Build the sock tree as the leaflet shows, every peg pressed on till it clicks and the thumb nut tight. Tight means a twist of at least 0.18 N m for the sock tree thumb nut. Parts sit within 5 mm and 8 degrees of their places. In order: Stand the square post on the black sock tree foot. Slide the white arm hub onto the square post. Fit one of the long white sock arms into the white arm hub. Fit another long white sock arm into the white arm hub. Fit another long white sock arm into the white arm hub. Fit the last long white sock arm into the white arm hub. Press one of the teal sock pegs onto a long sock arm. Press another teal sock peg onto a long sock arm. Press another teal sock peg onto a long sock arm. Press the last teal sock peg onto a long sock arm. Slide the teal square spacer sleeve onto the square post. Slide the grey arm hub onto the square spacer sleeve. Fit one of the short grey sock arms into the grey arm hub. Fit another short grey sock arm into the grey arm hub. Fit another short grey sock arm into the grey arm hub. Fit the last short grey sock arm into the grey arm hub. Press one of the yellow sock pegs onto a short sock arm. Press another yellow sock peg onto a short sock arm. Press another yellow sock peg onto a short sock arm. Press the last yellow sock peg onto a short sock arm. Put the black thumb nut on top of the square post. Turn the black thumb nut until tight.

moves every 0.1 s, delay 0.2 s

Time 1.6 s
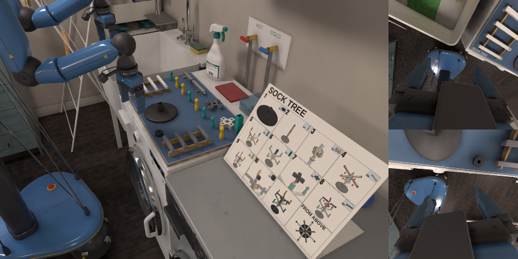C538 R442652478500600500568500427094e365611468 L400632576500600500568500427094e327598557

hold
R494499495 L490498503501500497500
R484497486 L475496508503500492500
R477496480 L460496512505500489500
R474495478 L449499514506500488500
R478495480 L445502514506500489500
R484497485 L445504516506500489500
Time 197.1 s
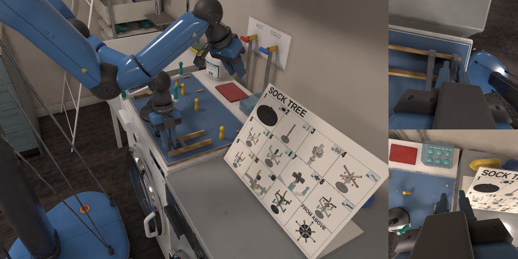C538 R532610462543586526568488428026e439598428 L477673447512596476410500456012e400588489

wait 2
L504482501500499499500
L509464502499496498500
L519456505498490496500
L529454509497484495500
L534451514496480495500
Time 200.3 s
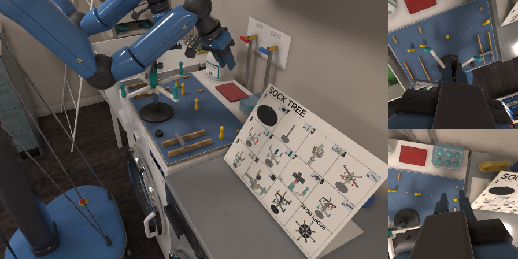C538 R525609476543586526569487429026e433598439 L478607508527596498494499400011e395591515

hold
hold
L497499505
hold
hold
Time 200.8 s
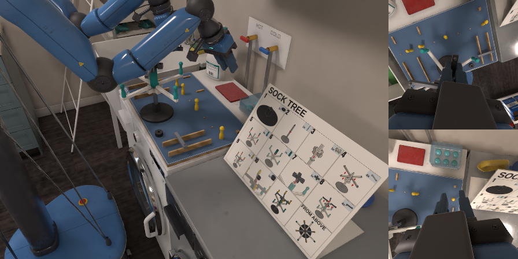C538 R527610472543586527569488428026e433598440 L480607503526596499494501400011e395591515

hold
hold
L504510492
L504518492
L501517497
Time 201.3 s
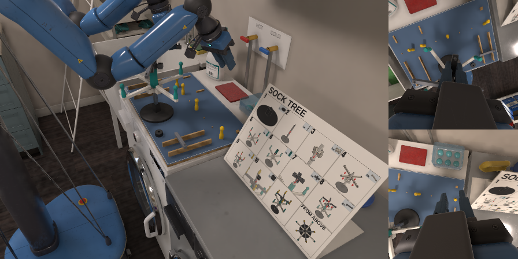C538 R526610474543586526569487428026e433598440 L479608506527596499494500400011e395591516

L499512501
L499508501
L499505500
hold
hold
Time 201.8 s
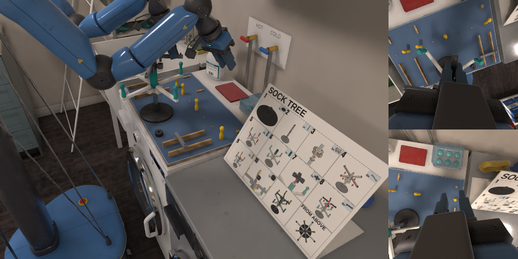C538 R526609475543586526569487429026e433598440 L480615504527596499494500400011e393593515

hold
hold
hold
hold
hold
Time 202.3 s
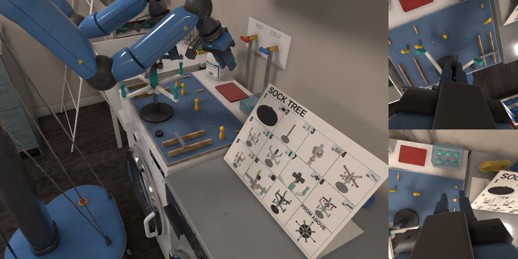C538 R526610474543586526569487428026e433598440 L480616504527596499494500400011e393593515

L499500500
hold
hold
hold
hold
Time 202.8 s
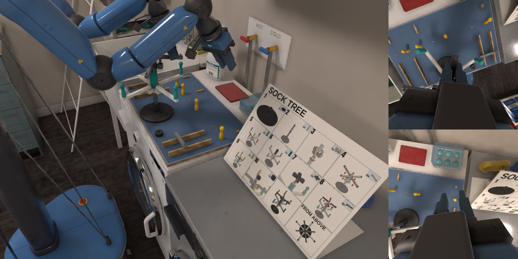C538 R526610474543586526569487428026e433598440 L480616504527596499494500400011e392593515

L499500502
L499501503
L499502502
L499502502
L500502501
L500503500
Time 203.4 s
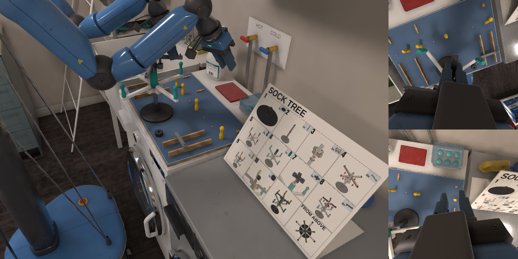C538 R526610474543586526569487428026e433598440 L480616505527596499494500400011e392593516

L500504500
L500506500
L500507500500500501500
L499507500
L500507500
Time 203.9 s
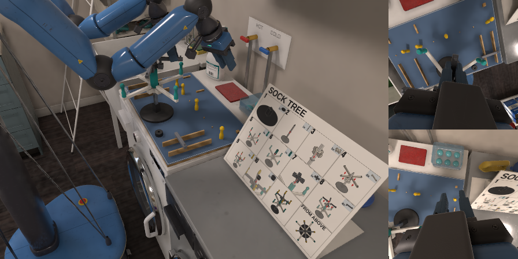C538 R526610474543586526569487428026e433598440 L480618505527596499494500400011e391594516

L500507499500500501500
hold
hold
L500500500
hold
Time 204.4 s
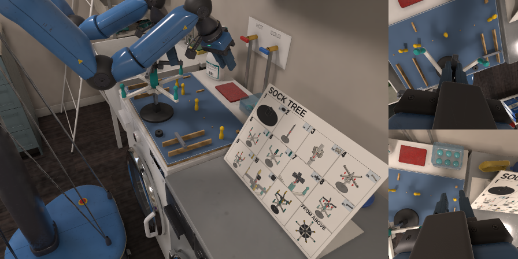C538 R526610474543586526569487428026e433598440 L480622505525597499494500400011e391594516

hold
hold
hold
L500501499
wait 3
L500500500500500499515
hold
L500501500500500500500
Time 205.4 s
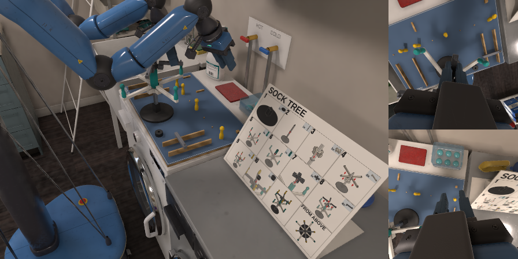C538 R526610474543586526569487428026e433598440 L480622504525597499494500400011e391594516

hold
hold
hold
L500499500
hold
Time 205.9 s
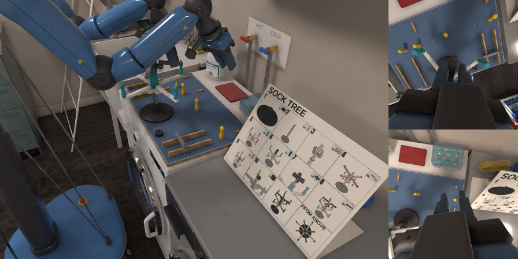C538 R526610474543586526569487428026e433598440 L480622505525597499494500400026e391594516

hold
hold
hold
R492506495503506507500 L500486505500499499500
R485514490506513514500 L502474513500497499500
R482520488507518519500 L504477531500494498500
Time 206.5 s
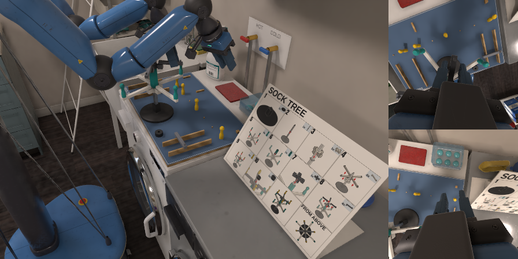C538 R526610474543586526569487428026e433598440 L480622505525597499494500400026e391594516

R481523487507521522504 L506485549500492496500
R481524489507523522500 L505489557500491495500
R482525492507523522500 L504491559501490494500
R481525494507523522500 L505494560501488493500
R481525493506524522500 L506496560501488492500
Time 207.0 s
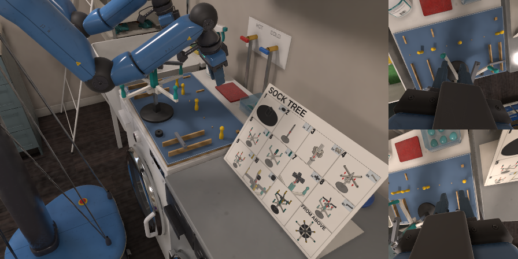C538 R516621468520594527539517409026e433598437 L482612524531595502506500400026e393593523

R480526492505525522500 L507496558502488491500
R480526492505525521500 L508496556502488491500
R479527492505524521500 L509498551502490492500
R477527493505524521500 L508500545502492493500
R476528493505524521500 L507500534501494494500
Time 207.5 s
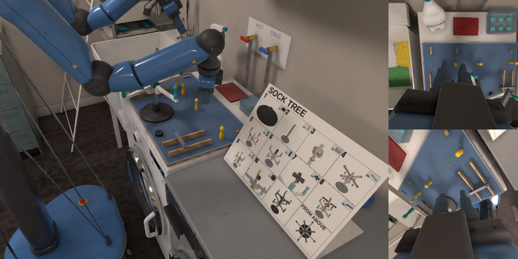C538 R506635464494594534483533407030e432599433 L486609557543589512528499404026e391594535

R476530492505524521500 L505500522501496496500
R476530491504524522500 L503499510
R477528491504523522500
R481526492505521520500
R485523494504518518500
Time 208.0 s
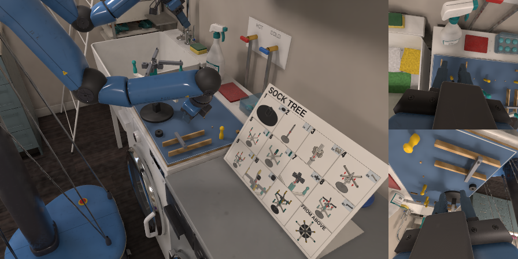C538 R493651460476584550432522430030e427602428 L489609574549585518537498407026e391593540

R489517497503513514500
R493511499502509509500
R496506500501504505500
hold
hold
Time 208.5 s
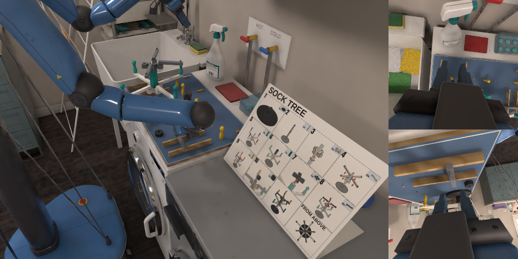C538 R485663457470571563410501456030e425603425 L489609573549585519537499407026e391593540

hold
R500512500
R500523500
R500523500
R500518500499501500470
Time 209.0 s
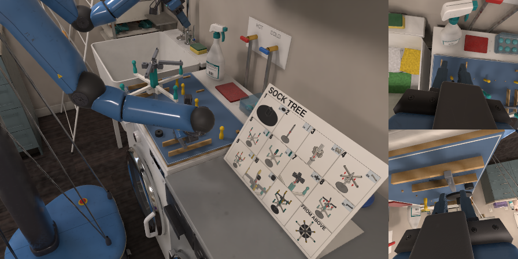C538 R485667457469570564410500456030e426602425 L489609573549585519537499407026e391593540

R500510500
hold
hold
hold
R499501500
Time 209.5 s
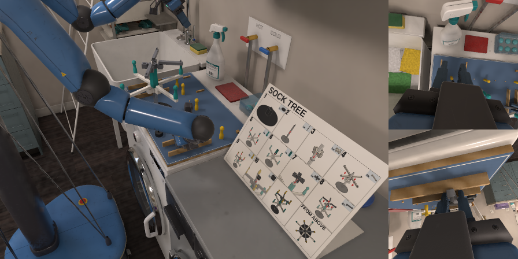C538 R485673457469571563410500457016e429601424 L489609573549585519537499407026e391593540

hold
hold
R499488499500497498500
R498478499499492495500
R496481500499484489500
R494489500499476484500
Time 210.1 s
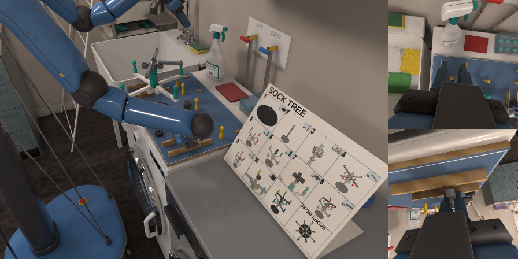C538 R485670457469572562411502454011e428602425 L489609573549585519537499407026e391593540

R493492500498473482500
R493491500498472481500
R492489499499472482500
R491489497499472482500
R490488496498472483500
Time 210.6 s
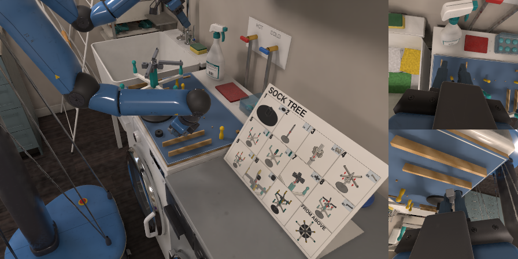C538 R481663457469584545446524419011e421605428 L489609573549585519537499407026e391593540

R489486496497472483500
R489485495497471483500
R488485495497471484500
R488485494497471484500
R488484493496471484500
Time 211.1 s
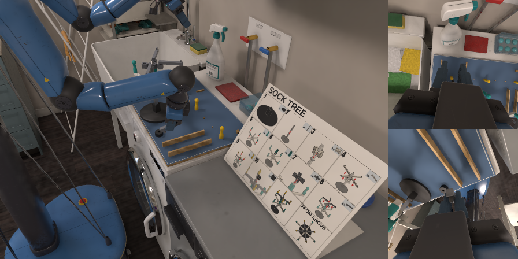C538 R476656454480594526506528404011e410609430 L489609573549585519537499407026e391593540

R487483493495471485500
R486482493494471485500
R486481493494471485500
R486481494493471485500
R486481495492471485500
